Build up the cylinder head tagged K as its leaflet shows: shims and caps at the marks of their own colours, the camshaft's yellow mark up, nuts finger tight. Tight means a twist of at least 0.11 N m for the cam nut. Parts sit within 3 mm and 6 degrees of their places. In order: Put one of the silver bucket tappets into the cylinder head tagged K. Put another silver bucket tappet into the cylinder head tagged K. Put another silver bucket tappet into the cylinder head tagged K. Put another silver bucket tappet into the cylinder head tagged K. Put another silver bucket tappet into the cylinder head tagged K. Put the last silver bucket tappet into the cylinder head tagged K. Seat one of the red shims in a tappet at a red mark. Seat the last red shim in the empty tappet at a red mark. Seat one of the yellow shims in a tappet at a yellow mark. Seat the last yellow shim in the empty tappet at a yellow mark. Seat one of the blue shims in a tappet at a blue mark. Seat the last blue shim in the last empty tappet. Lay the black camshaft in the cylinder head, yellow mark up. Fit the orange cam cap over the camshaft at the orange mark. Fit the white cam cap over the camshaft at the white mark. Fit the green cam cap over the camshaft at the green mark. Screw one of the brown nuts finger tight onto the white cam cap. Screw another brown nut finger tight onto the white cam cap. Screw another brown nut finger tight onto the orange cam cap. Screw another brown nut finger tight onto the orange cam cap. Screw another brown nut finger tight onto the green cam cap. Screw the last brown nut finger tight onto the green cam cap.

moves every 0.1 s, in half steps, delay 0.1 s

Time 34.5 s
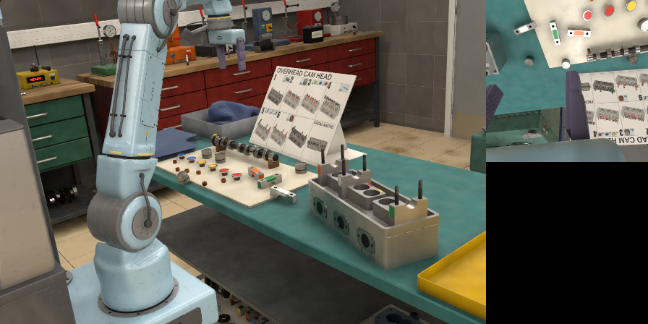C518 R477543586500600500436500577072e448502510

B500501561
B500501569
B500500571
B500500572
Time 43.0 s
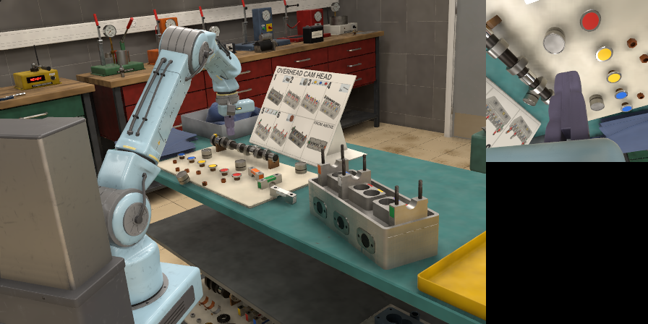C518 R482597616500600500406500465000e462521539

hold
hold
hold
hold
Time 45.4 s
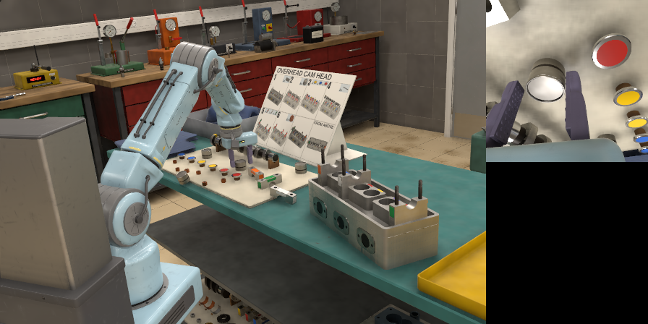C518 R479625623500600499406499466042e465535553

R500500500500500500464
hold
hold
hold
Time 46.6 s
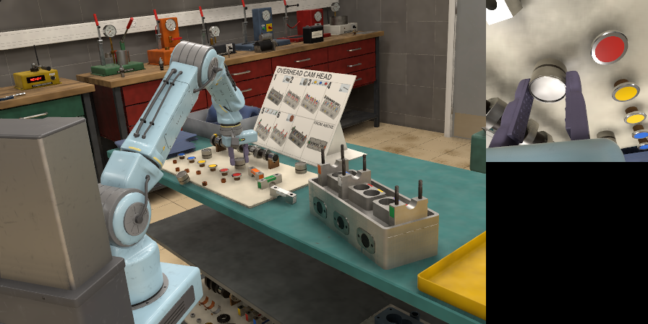C518 R479622623500600499406499466034e464534552

R502480501
R502484501
R500490500
hold
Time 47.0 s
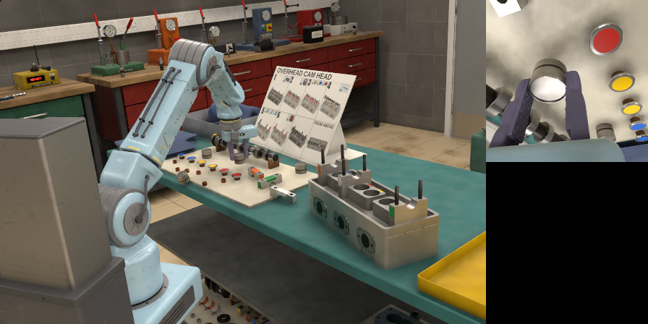C518 R479619623500600499406499466034e464533551

R500498500
hold
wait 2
R500490500
R500480500
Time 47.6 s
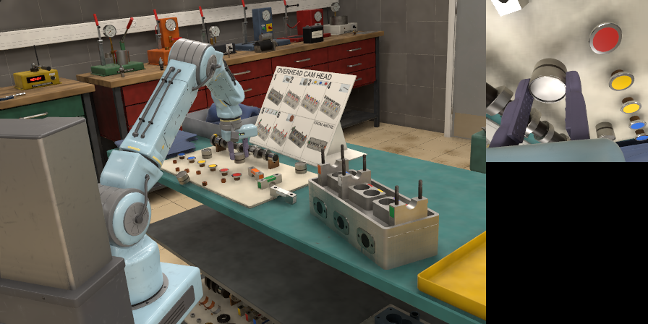C518 R479618623500600499406499466034e464533551

R503470497
R505464494
R510454485
R516450474
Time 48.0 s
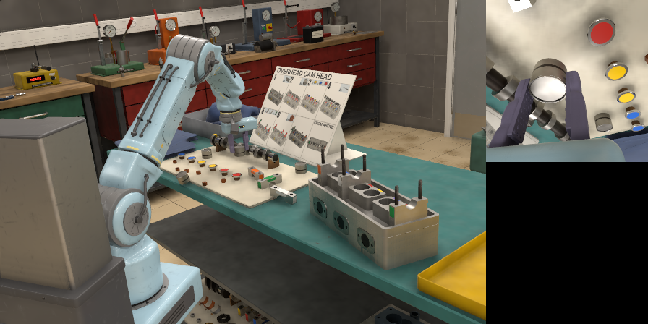C518 R480610621500600499406500466034e463529548

R524452458
R535458446
R539466437
R543470432
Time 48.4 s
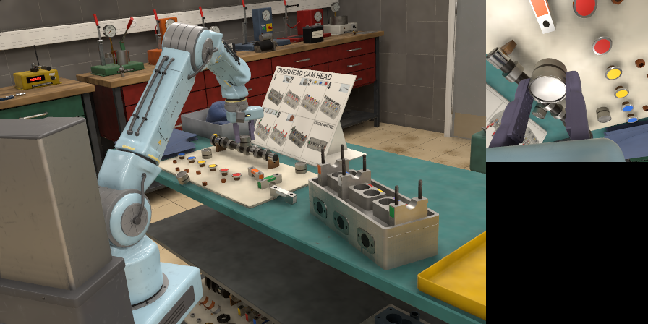C518 R487601610500600499406499466034e464521538

R543472429501500498500
R543472429
R546472429
R546472432
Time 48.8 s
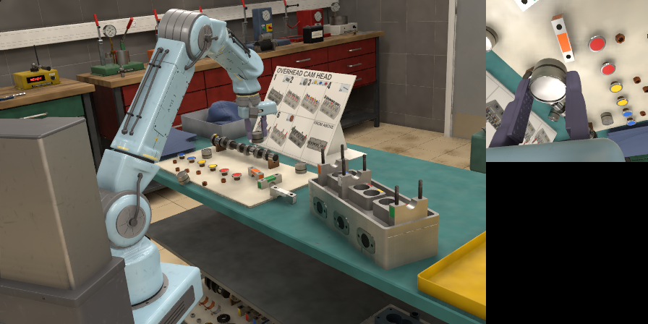C518 R497595595500600500406500466034e465514526

R545474430e508478447
R546472429
R548472426
R546472429
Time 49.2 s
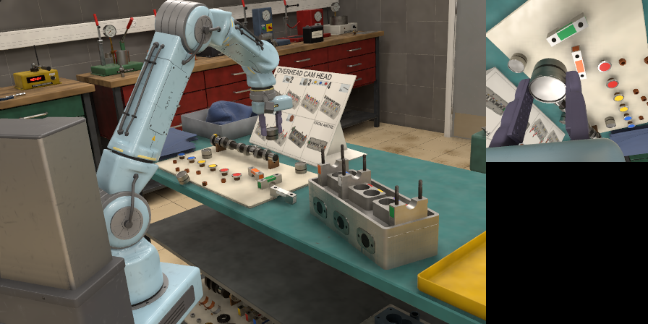C518 R507589579500600500406500466034e466509515

R544474428
R546476426
R545478423
R544484425
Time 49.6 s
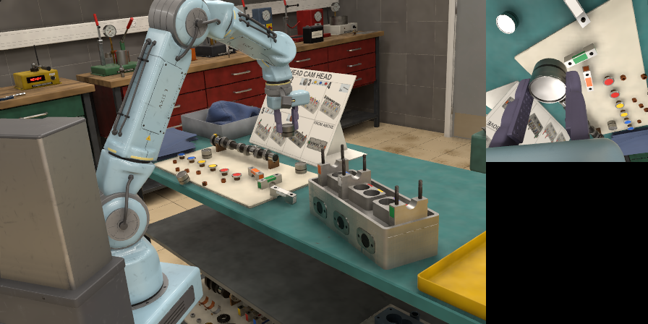C518 R517584563500600500406500466034e465506506

R546486426
R546486426
R544490425
R544492422
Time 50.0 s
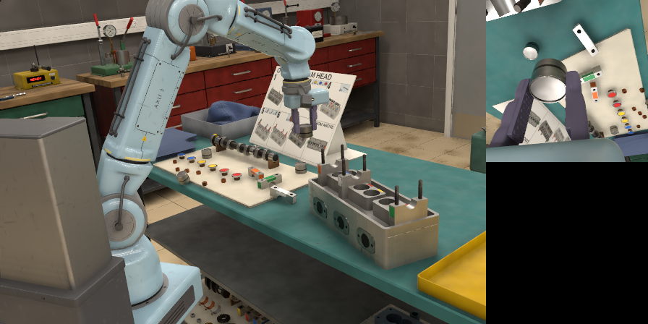C518 R527581547500600500406500466034e465505499

R544496422
R542496424
R542498423
R542500424
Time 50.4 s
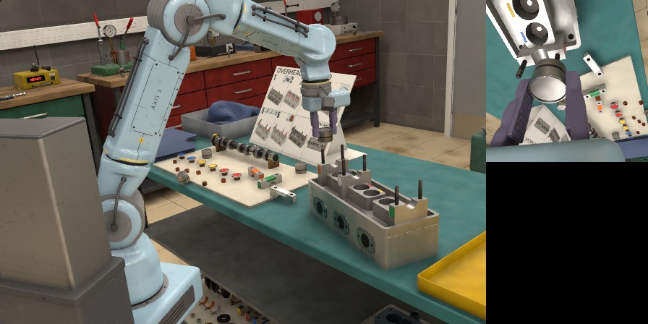C518 R535580532500600500406500466034e466505494

R542500424
R542498421
R541498422
R541500422
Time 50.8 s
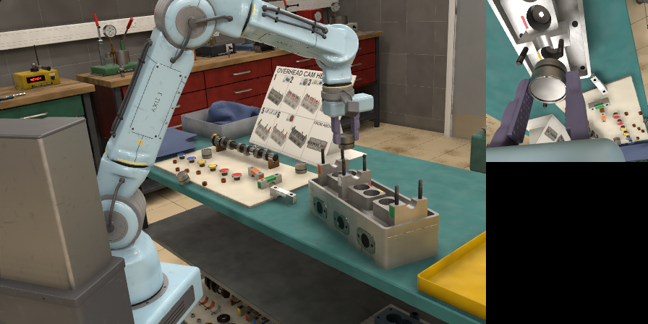C518 R545580513500600500406500466034e471506487

R542500424
R542504424
R539516428
R535532436
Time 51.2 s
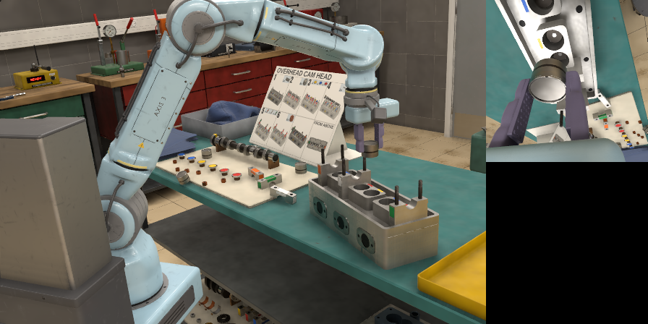C518 R554581496500600500406500466034e476509482

R523546457
R513552475
R506550487
R502542494
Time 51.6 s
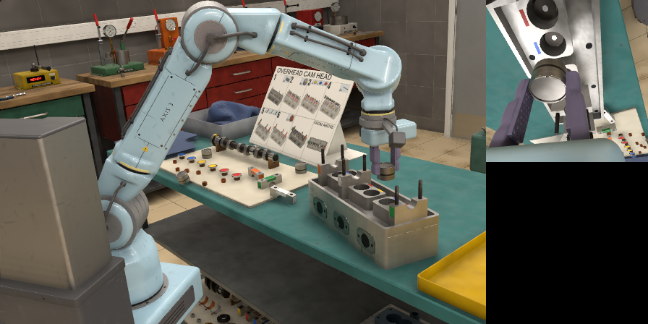C518 R558592489500600500406500466034e482513479

R500530500
R500522500
R500510500
R500504500
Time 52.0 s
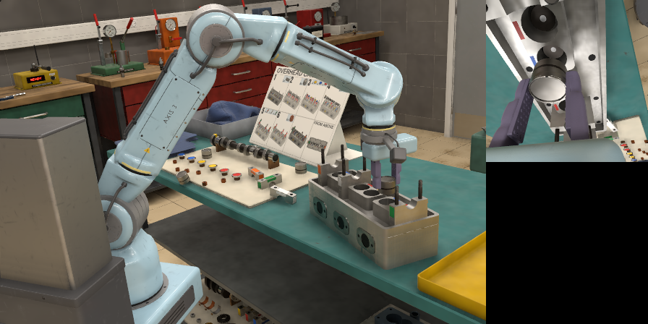C518 R558597489500600500406500466034e483514479

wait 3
R500502500
R500504500
R500508500
R500510500
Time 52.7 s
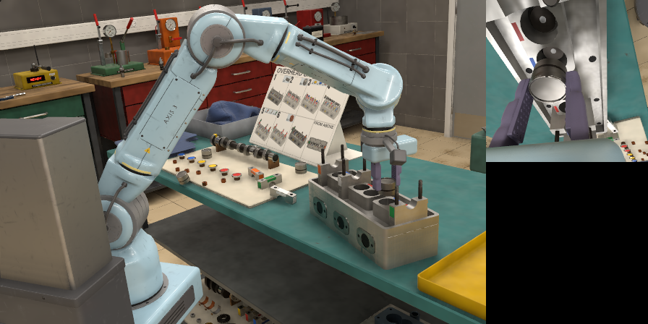C518 R558598489500600500406500466034e484514479

R501510498502498501500
R501510498
R503510500e505506491
R502510501
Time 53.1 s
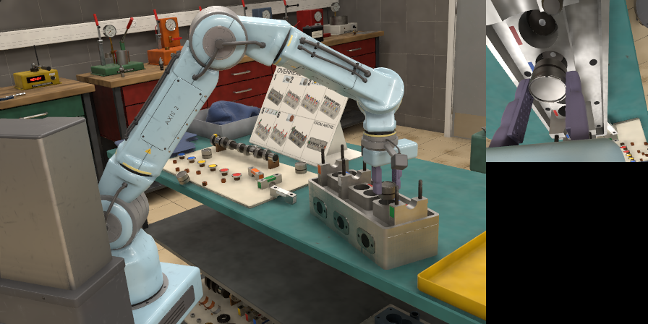C518 R558600489500600501406500465034e485515478

R501510498
R499510502
R500510500
R500508500
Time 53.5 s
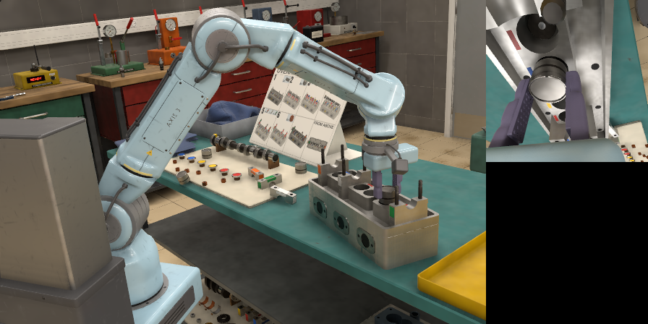C518 R558602489500600501406500465034e486516477

R500508500
R500510500
R500506500
R500504500
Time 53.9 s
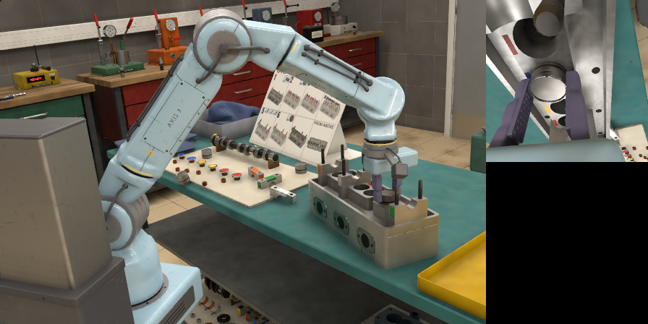C518 R558604489500600501406500465034e486516477

hold
hold
hold
R500500500500500500514
R500500500500500500512
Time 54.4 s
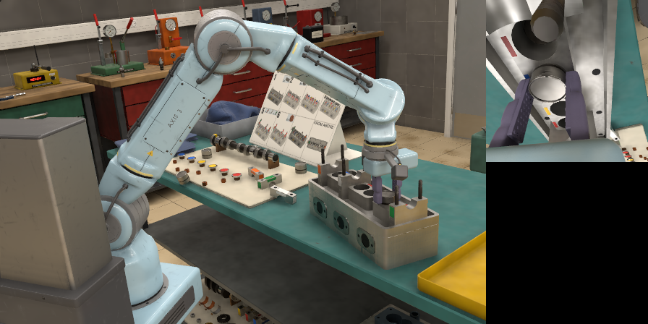C518 R558605489500600501406500465034e486516477

hold
hold
hold
R498500499
R497496500
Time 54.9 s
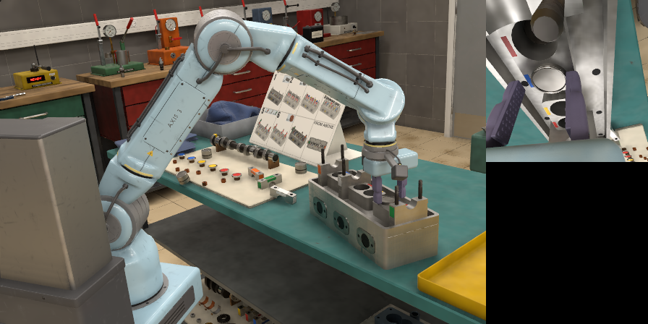C518 R558605489500600501406500465046e486516477

R497488500
R497480500
R500472500
R500476500
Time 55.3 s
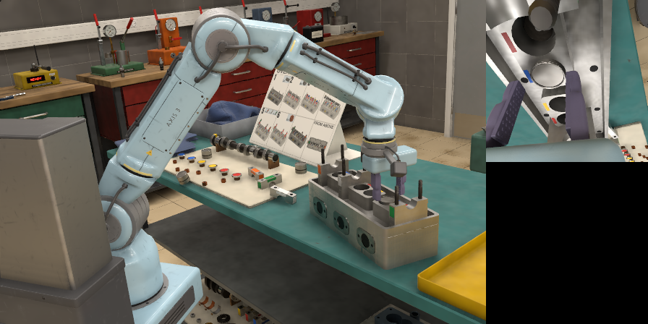C518 R557602489500600501406500465046e484515477

R500488500
hold
hold
hold
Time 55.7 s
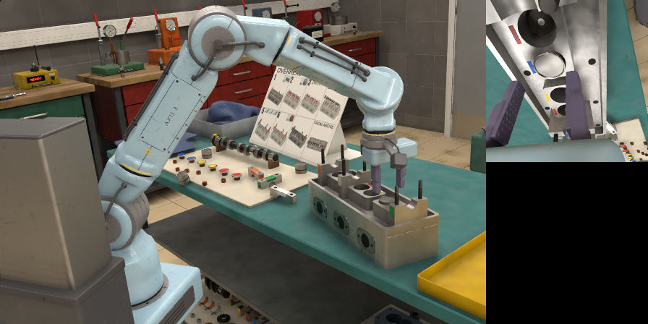C518 R558599489500600501406500465046e484515478

R500498500
R500486500e500484500
R500470500e500466500
R500456500e500456500
R500446500e497454500
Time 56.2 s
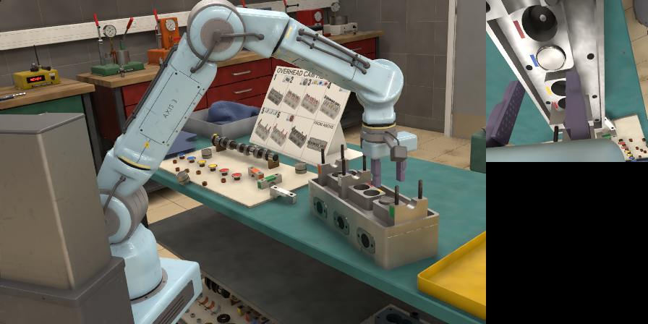C518 R558593489500600501406500465046e484509478

R500448500e497456500
R500456500e500458500
R500462500e500460500
R500462500e500460500
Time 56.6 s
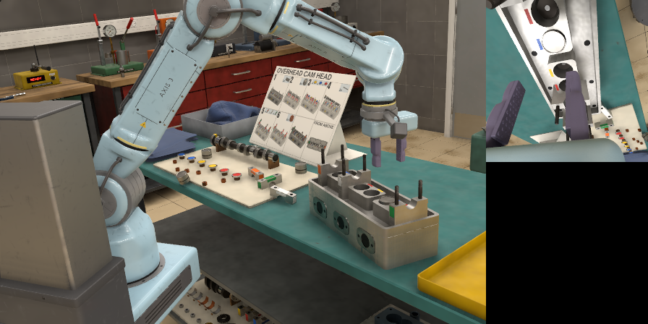C518 R558583489500600501406500465046e484499478

R500460500e500458500
R500462500e500460500
R500468500e503462500
R500482500e504474498
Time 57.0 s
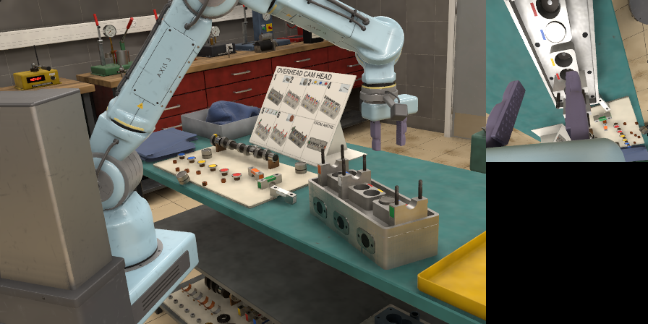C518 R558574489500600501406500465046e484491478

hold
hold
R500500500
hold
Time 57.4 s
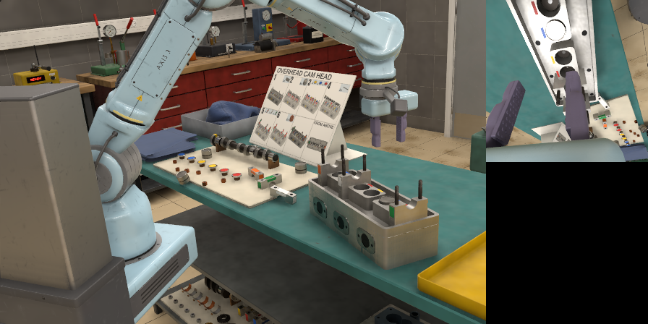C518 R558574489500600501406500465046e484489477

hold
R495500509
R489500520
R481500536
R472500550
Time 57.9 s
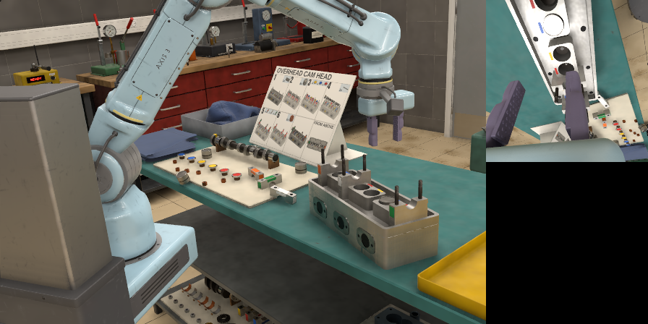C518 R555574493500600501406500465046e483488479

R464500566
R456502578
R451504587
R450502589498502499500
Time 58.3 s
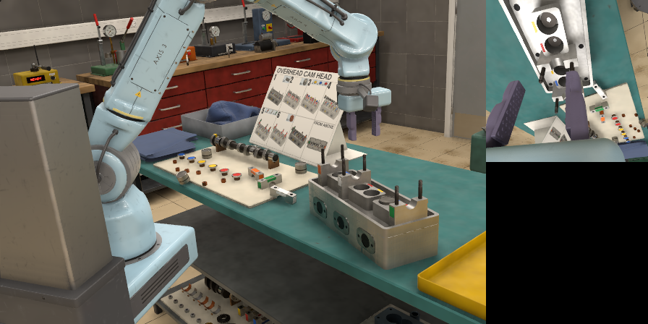C518 R546575509500600501406500465046e478485486

R450502589
R449504590
R446506590
R448506592
